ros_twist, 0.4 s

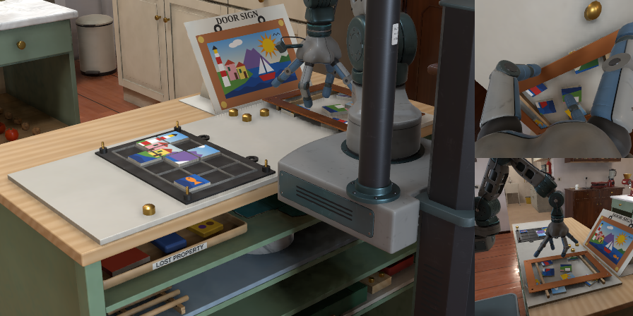R 497 -263 876, 0 0 -100, 28 -96 0, 71, tips 0 -45 157, 124 0 138, 0 45 157, -124 0 138. Base. Camera -838 1086 1493, 72 -58 -38, -64 -77 -2

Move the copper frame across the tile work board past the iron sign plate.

twist: {linear: {x: -0.001, y: -0.175, z: -0.008}, angular: {x: 0.00, y: -0.01, z: -0.63}}
gripper: {position: 0.071}
thumb: {thumb_x: 0.000, thumb_y: 0.000, thumb_z: 0.000}
index: {index_x: 0.000, index_y: 0.000, index_z: 0.000}
middle: {middle_x: 0.000, middle_y: 0.000, middle_z: 0.000}
ring: {ring_x: 0.000, ring_y: 0.000, ring_z: 0.000}
cmd_vel: {linear: {x: 0.000, y: 0.000}, angular: {z: 0.000}}
